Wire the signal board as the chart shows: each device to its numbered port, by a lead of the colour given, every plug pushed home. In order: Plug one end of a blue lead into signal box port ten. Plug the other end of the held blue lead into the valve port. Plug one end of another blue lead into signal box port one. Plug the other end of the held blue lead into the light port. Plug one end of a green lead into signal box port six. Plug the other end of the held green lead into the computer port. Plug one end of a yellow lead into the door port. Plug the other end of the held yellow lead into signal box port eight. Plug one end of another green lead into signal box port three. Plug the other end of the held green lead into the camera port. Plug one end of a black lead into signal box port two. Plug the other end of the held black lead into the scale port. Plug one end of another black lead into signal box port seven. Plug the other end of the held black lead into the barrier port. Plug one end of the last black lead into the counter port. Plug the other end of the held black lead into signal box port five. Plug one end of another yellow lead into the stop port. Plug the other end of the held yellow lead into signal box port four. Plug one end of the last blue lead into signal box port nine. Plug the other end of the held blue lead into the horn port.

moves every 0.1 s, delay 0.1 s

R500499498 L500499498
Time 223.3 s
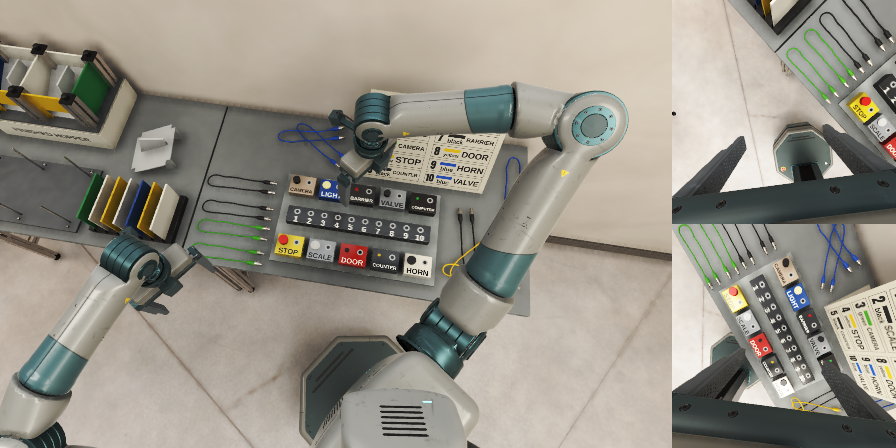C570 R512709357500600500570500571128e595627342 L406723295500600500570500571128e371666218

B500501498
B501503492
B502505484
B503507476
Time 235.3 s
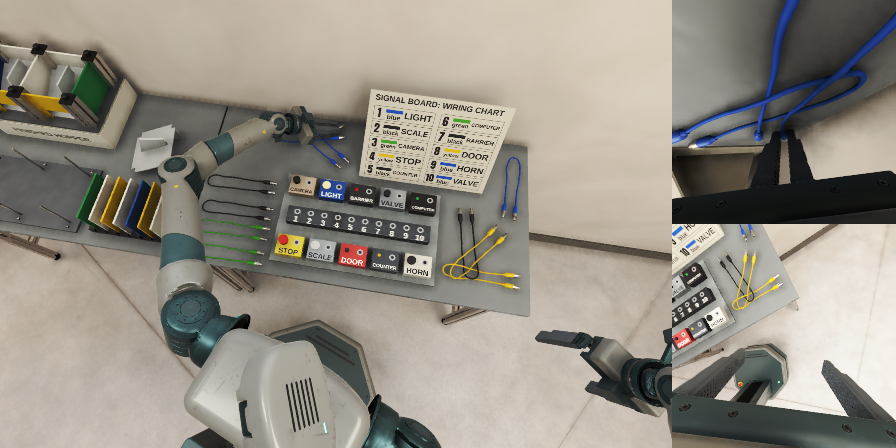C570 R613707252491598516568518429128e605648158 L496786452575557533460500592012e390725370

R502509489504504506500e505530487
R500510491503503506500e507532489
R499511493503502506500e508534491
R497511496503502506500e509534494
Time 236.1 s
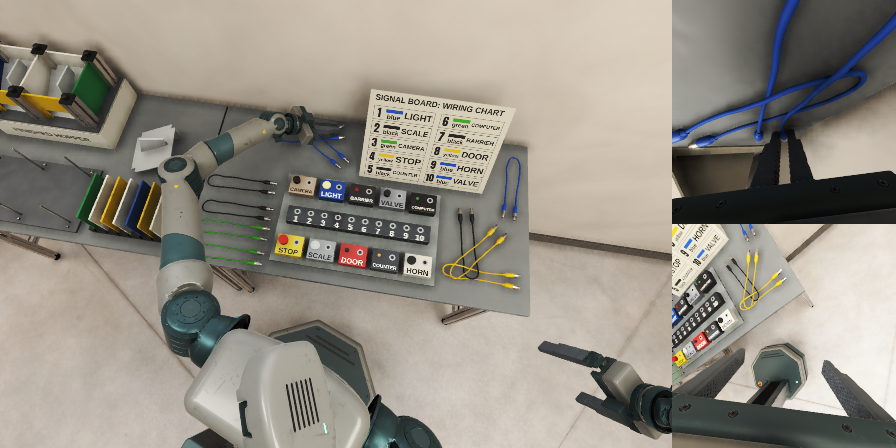C570 R614714248479594526559533427128e608668149 L496786452575557533460500592012e390725370

R492510508502497506500e515533511
R491509510502496505500e515532513
R490508513502496505500e516530517
R489506514502495504500e516528519
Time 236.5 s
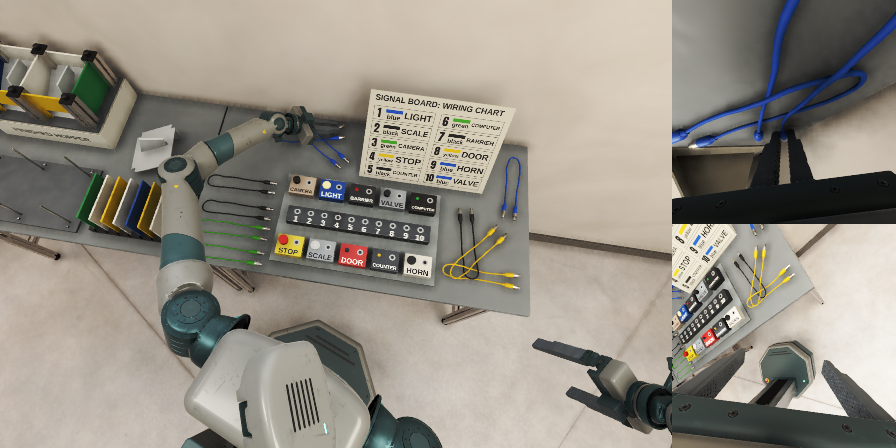C570 R612718250472592528559540430128e612679151 L496786452575557533460500592012e390725370

R489505516501495504500e516524520
R488503517501494503500e517521523
R488502517500494502500e516517525
R488500518500493501500
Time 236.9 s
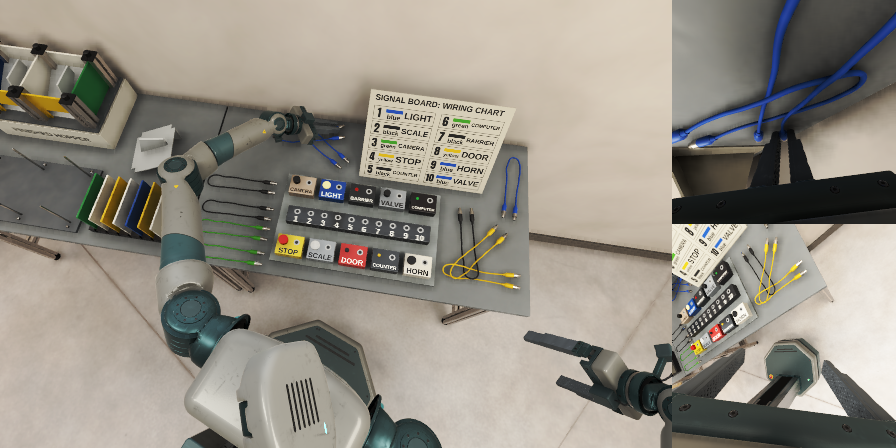C570 R609720255466590528561544434128e617687157 L496786452575558533460500592012e390725370

R488499518500493500500
R489497518499493500500e515508529 Le502501500
R489496518499493499500e513505530
R489493518499493498500e513500531
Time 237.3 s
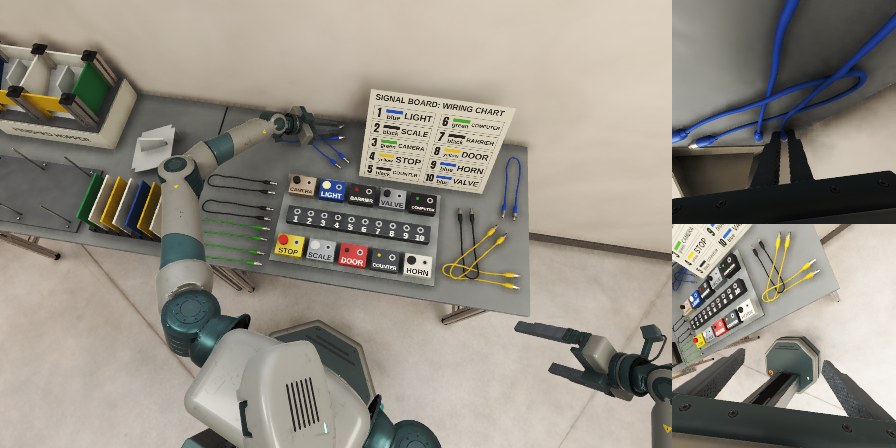C570 R605720261463590525565544438128e622691165 L496786452575558533460500592012e390725370

R489493517498493497500e513496532 Le503500500
R489492516498493496500e511493530 Le502500500
R490491514498493496500e509490530
R491489513497494495500e509488530
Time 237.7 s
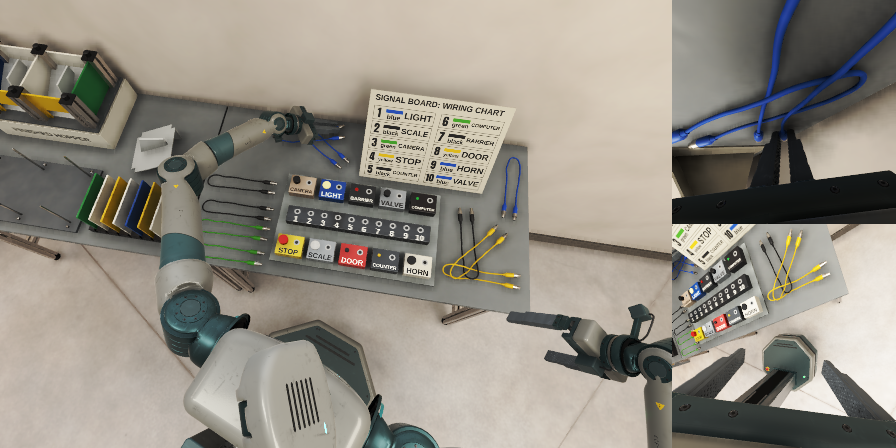C570 R602718267464591521571541443128e626690175 L496786452575557533460500592012e390725369

R493488512497494495500e507484527
R493487511497495494500e506482526
R494487510497495494500e505481525
R495486509497496493500e504480523
